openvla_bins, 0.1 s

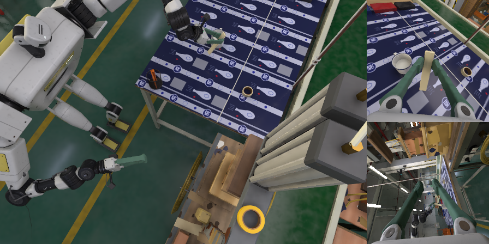R -183 168 1043, 98 -19 5, 1 33 95, 26. L 194 -455 1244, 79 -6 61, 34 87 -35, 24. Camera 1223, -1 -33 -95

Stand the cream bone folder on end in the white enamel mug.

128 128 128 128 128 128 53 130 118 128 133 138 127 1
